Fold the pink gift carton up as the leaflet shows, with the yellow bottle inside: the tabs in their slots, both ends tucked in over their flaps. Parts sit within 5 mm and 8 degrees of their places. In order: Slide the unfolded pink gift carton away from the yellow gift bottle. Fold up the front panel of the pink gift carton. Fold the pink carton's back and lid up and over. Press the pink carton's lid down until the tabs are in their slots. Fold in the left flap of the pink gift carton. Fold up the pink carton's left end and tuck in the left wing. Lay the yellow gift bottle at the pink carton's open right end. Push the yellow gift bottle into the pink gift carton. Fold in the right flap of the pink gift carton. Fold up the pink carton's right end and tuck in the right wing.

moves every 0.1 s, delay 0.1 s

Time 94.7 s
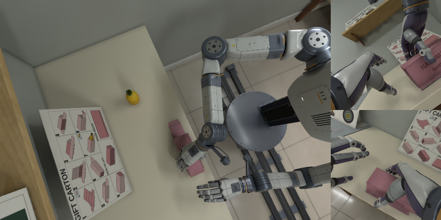C580 R534734235516594470412500453096t516487623i521604625m504606625r488607621l472604602e552695345 L545728211420558485558581508091t515507624i521403627m504399625r488399622l473399604e671757214

hold
hold
hold
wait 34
R500488501
R500467501e496480499
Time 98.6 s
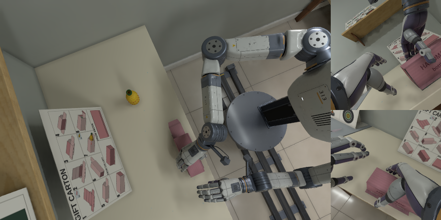C580 R534734235516594470412500453096t516487623i521605624m504606625r488607621l472602603e552695345 L545728211420558485558581508091t515507624i521403627m504399625r488399622l473399604e671757214

R495454507503498503500 L500494500501500498500
R488459516509495508500 L500483499505500494500
R481472525512493512500 L498476501507500490500
R476484530513493513500 L495476507508500488500
R473491534513493513500 L492481513508500488500
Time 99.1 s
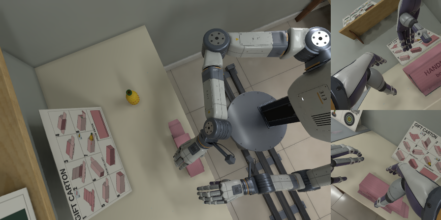C580 R529717241508598480415496447096t516487623i521605624m504606625r488607621l472603603e550683347 L545723211425565489564576512091t515507624i521403627m504399625r488399622l473399604e666755211

R472493535513493513500 L490487518508500488500e463489500
R472493535513493514500 L488493521508500488500e465487497
R473493535513493514500 L487497523508500488500e467484494
R474493535513493513500 L487499523508499488500e468483493
R473493536513493513500 L486500522508499488500e469482493
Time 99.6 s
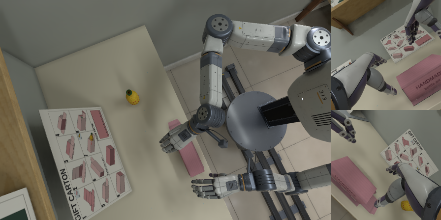C580 R514713260485599503424490436096t516487623i521605624m504606625r488607621l472603603e551676357 L540718220440580499578558522091t515507624i521403627m504399625r488399622l473399604e647749209

R473494536513493513500 L486501522508500489500e470482494
R474495535513493513500 L487501523508500489500e472481495
R474494535513493514500 L488502523508500488500e473480496
R473494535512493514500 L488502522508500488500e474479497
R472495536512493513500 L487503521508500489500e475479498
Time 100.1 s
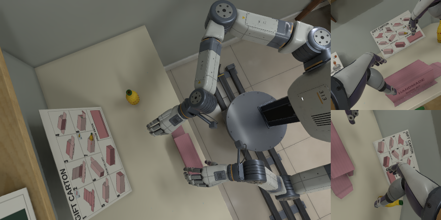C580 R500710279461590522435490425096t516487623i521605624m504606625r488607621l472603603e553673368 L534719232458590510588537529091t515507624i521403627m504399625r488399622l473399604e632739206

R472495535513493513500 L487503521508500489500e476479499
R473502533513493513500 L488503522508500488500e477479501
R474513530513493514500 L488504522508500488500e478478502
R478528524513493513500 L487504522508499489500e479478503
R485539515513493513500 L487505521508499489500e481479503
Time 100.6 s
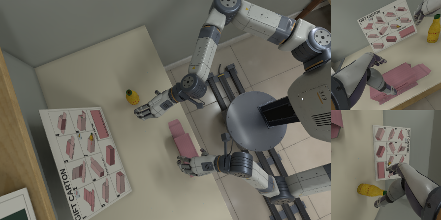C580 R485709297439571534447495415096t516487623i521605624m504606625r488607621l472603603e557673378 L529721244478595523593514533091t515507624i521403627m504399625r488399622l473399604e620728206

R492536507510494511500 L490504516507500491500e485483503
R497520501
hold
hold
hold
